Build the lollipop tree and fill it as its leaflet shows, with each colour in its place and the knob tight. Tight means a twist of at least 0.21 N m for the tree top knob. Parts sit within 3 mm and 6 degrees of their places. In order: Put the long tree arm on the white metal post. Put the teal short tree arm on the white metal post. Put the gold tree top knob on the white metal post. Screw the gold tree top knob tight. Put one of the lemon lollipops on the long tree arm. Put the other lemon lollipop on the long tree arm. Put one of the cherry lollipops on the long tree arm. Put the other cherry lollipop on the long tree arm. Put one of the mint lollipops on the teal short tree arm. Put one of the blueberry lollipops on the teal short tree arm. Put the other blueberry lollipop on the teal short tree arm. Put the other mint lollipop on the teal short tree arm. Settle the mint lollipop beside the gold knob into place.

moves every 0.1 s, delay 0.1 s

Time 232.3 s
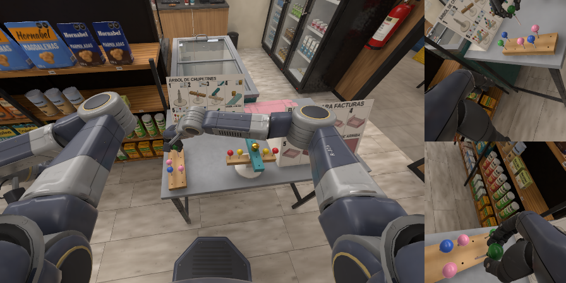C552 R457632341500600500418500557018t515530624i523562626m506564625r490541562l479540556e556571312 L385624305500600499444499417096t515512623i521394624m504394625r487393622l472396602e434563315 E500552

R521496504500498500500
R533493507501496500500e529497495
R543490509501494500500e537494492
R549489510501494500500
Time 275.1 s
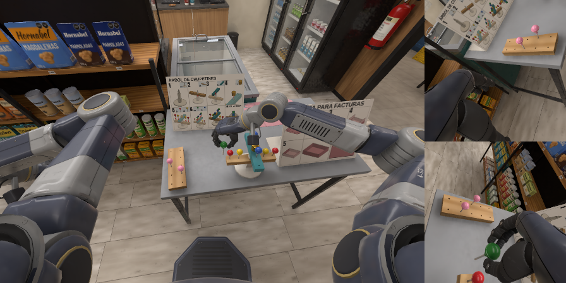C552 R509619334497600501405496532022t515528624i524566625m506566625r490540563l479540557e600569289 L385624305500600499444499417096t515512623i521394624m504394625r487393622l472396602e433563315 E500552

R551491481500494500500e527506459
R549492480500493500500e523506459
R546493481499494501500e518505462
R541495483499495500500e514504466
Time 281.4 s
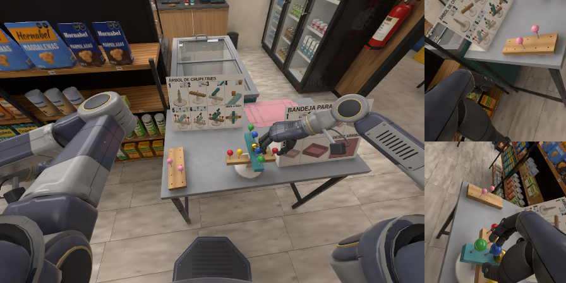C552 R551611323495600501404495529035t515522624i523572625m506572625r490540566l479540559e619571252 L385624305500600499444499417096t515512623i521394624m504394625r487393622l472396602e433563315 E500552

R545488503499515498500e505491476
R546487504499515498500e504490478
R546487504499515498500e503491480
R546487503500515498500e502490481
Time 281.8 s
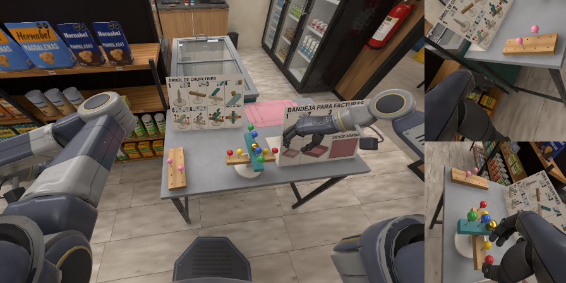C552 R569606324497600501412497548035t515522624i523572625m506572625r490540566l479540559e620568244 L385624305500600499444499417096t515512623i521394624m504394625r487393622l472396602e433563315 E500552

R543488503500514498500e501492486
R538489502499512499500e501491489
R531492501499510499500
R523494500500508499500
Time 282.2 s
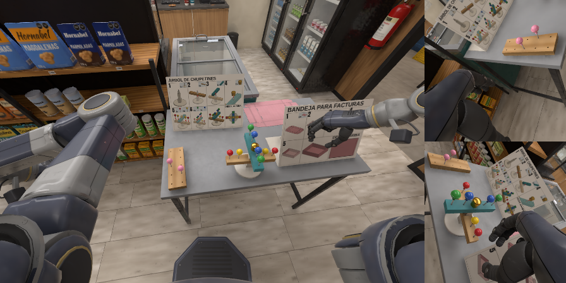C552 R587601325499600500424499564035t515522624i523572625m506572625r490540566l479540559e621564236 L385624305500600499444499417096t515512623i521394624m504394625r487393622l472396602e433563315 E500552

R514496500500505499500
R506498499
hold
hold
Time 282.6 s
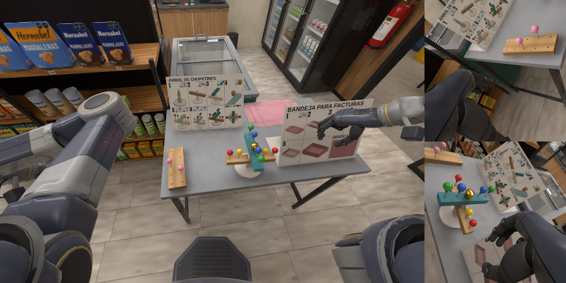C552 R592600325500600500428500569035t515522624i523572625m506572625r490540566l479540559e621563234 L385624305500600499444499417096t515512623i521394624m504394625r487393622l472396602e433563315 E500552

hold
hold
R499499499
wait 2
R490502505500498500500
R481504511500495500500
R470506517500492500500e499500528
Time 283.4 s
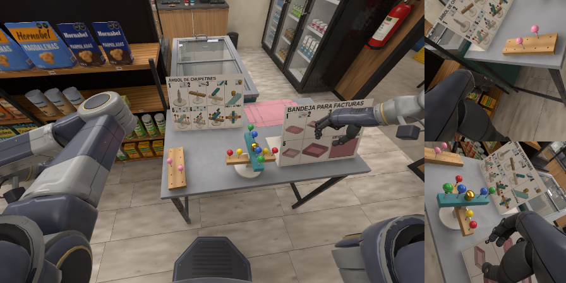C552 R588601328500600500425500566035t515522624i523572625m506572625r490540566l479540559e621564239 L385624305500600499444499417096t515512623i521394624m504394625r487393622l472396602e433563315 E500552

R462508521500491500500e498498534
R458509525500490500500
R457508528500489500500
R456507529501488500500
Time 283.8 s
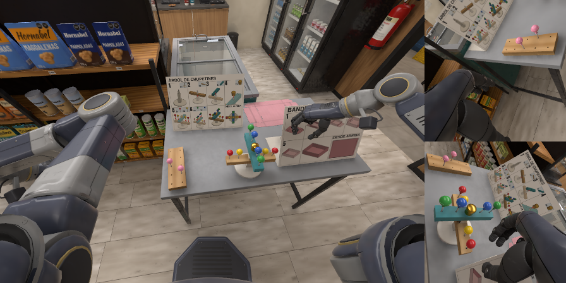C552 R574605338500600499417500556035t515522624i523572625m506572625r490540566l479540559e620564250 L385624305500600499444499417096t515512623i521394624m504394625r487393622l472396602e433563315 E500552

R457508528501488500500e484502547
R458508527501488500500e480501547
R458509526501488500500e477501545
R458511526501489500500
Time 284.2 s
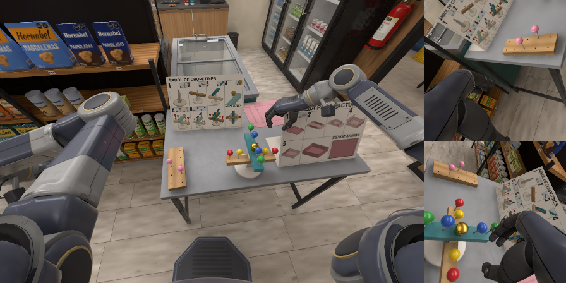C552 R555609351500600500408500540035t515522624i523572625m506572625r490540566l479540559e613565271 L385624305500600499444499417096t515512623i521394624m504394625r487393622l472396602e433563315 E500552

R460511525500490500500
R466511521500491500500
R475512516501493500500
R487515508e487506512
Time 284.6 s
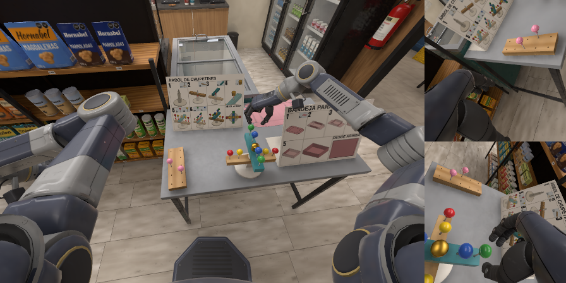C552 R538615362500600499403500525035t515522624i523572625m506572625r490540566l479540559e599568290 L385624305500600499444499417096t515512623i521394624m504394625r487393622l472396602e434563315 E500552

R497518500e495508504
R501518497e499509499
R501515498
R501508499
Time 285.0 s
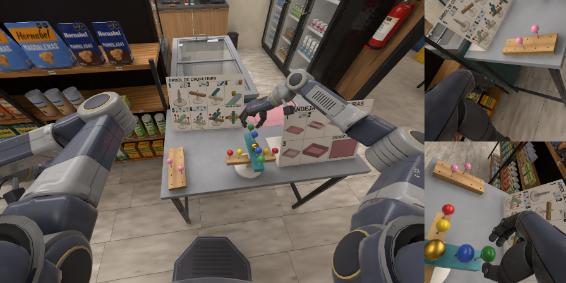C552 R537622363500600500403500524035t515522624i523572625m506572625r490540566l479540559e598571291 L385624305500600499444499417096t515512623i521394624m504394625r487393622l472396602e433563315 E500552

hold
hold
hold
hold
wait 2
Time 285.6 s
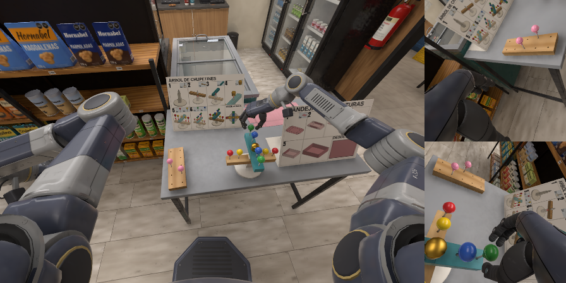C552 R538623363500600500403500524035t515522624i523572625m506572625r490540566l479540559e598572291 L385624305500600499444499417096t515512623i521394624m504394625r487393622l472396602e433563315 E500552

R501499499
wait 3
R500501498t500505500i500495500m500496500
R500503497
Ri500495500m500496500
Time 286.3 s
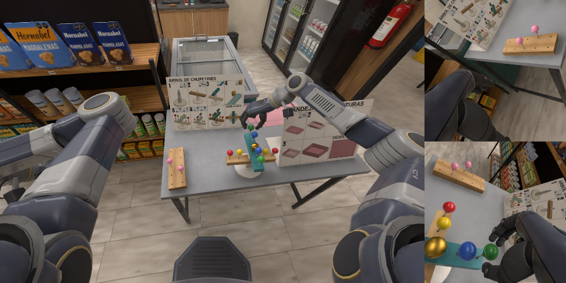C552 R538623363500600500403500524033t515523624i523571625m506571625r490540566l479540559e599572291 L385624305500600499444499417096t515512623i521394624m504394625r487393622l472396602e433563315 E500552

Rt500504500i500495500m500496500
Rt500504500m500496500
Rt500500499i500499500m501500500
Rt500502499i500499499r500500499l500500499
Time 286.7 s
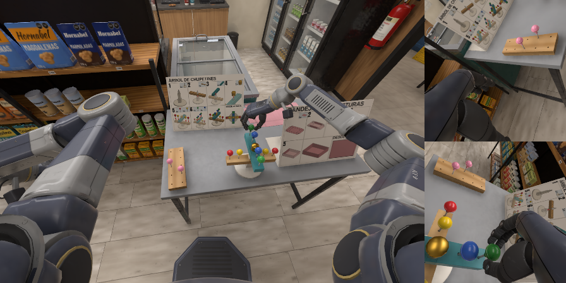C552 R538624362500600500403500524024t515527625i524565626m506566625r490540566l479540559e599572290 L385624305500600499444499417096t515512623i521394624m504394625r487393622l472396602e433563315 E500552

Rr500500498l500500498
R501499498t500504500i500498500m500498500r500500497
R502500497
R502500497i500497500l501500499
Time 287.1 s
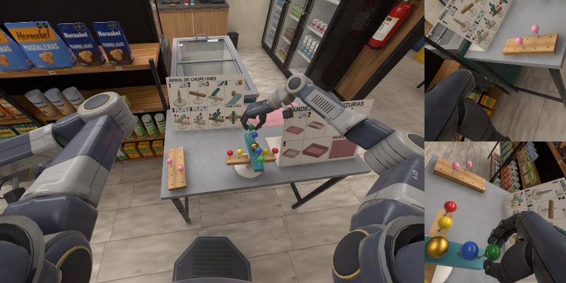C552 R538624362500600500403500524024t515527624i524566625m507567625r490540564l478540558e599572290 L385624305500600499444499417096t515512623i521394624m504394625r487393622l472396602e433563315 E500552

R502500497
R501501498
hold
R500501499
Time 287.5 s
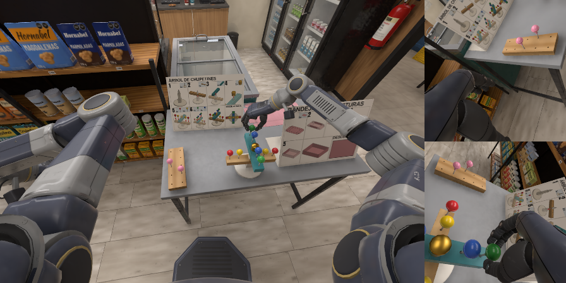C552 R539625362500600500403500524022t515528624i524564626m507566626r490540563l479540557e599573290 L385624305500600499444499417096t515512623i521394624m504394625r487393622l472396602e433563315 E500552

R501501499
Rt501504499m500498499
R501500499t500503499i500498499
hold
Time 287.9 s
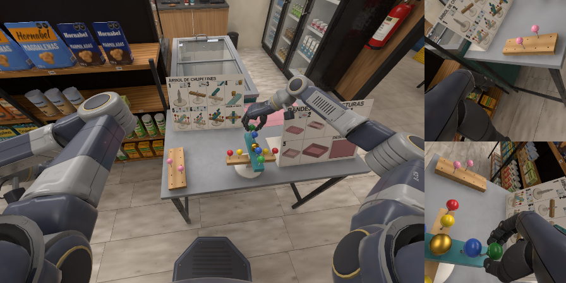C552 R539625362500600500403500524019t515530624i524563625m507565625r490540563l479540557e599573289 L385624305500600499444499417096t515512623i521394624m504394625r487393622l472396602e433563315 E500552

hold
Rt500501500
Ri500500501
Rt500499500i500501500m500501500
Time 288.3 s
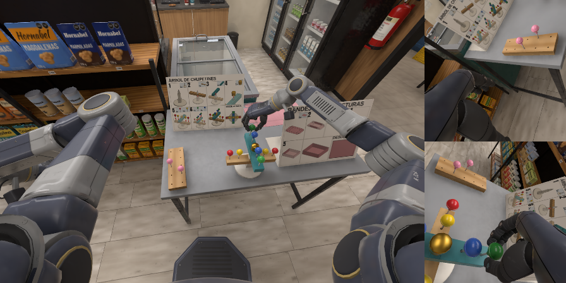C552 R539625362500600500403500524019t515530624i524562625m507565625r490540563l479540557e599573289 L385624305500600499444499417096t515512623i521394624m504394625r487393622l472396602e433563315 E500552

Rt500498500i500502500m500503500
Rt500496500i500504500m500504500
Rt500495500i500505500m500505500
Rt500495500i500507500m500504500r500500501l500500501
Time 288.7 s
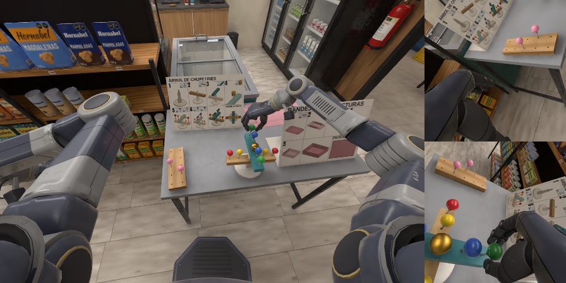C552 R539625362500600500403500524025t515527624i524566625m507568625r490540563l479540557e599573289 L385624305500600499444499417096t515512623i521394624m504394625r487393622l472396602e433563315 E500552

Rr500500502l500500502
Rt500498500
Rr500500502
R500497499t500499500l500500501
R500489498
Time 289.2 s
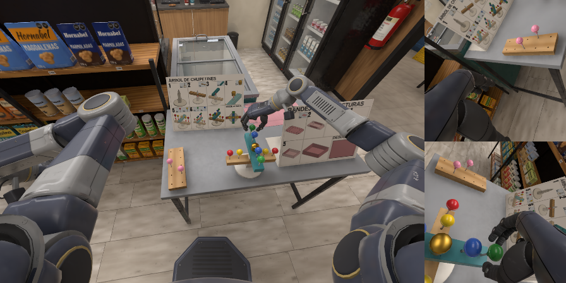C552 R539625362500600500403500524033t515523624i524572625m507571625r490540565l479540559e599573289 L385624305500600499444499417096t515512623i521394624m504394625r487393622l472396602e433563315 E500552

R501481498
R505474496e504486499
R512472491500501500500e509485494
R525477482500506500500e520489479
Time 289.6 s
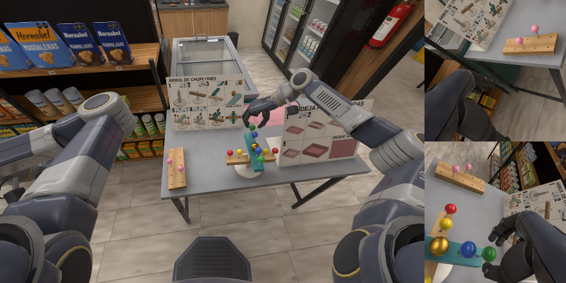C552 R541616361500600500403500524034t515522624i524572625m507571625r490540566l479539559e602568288 L385624305500600499444499417096t515512623i521394624m504394625r487393622l472396602e433563315 E500552

R535484473500512501500e528495465
R542488469500514500500e529497457
R545489468500513500500e525496456
R545489469500512500500m499501500e521496455
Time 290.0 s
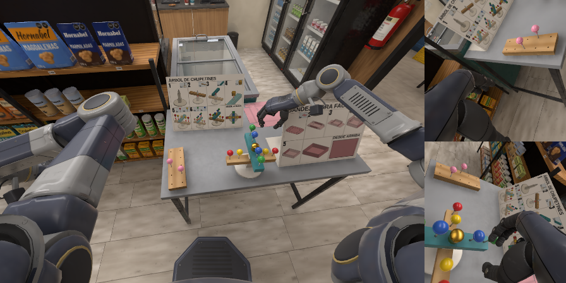C552 R554610351500600500408500538034t515522624i524572625m507571625r490540566l479539559e612566274 L385624305500600499444499417096t515512623i521394624m504394625r487393622l472396602e433563315 E500552

R544489468499512500500e517497454
R544488469499512500500e513495455
R544488470500512500500e509497456
R542489473500512500500e506496459
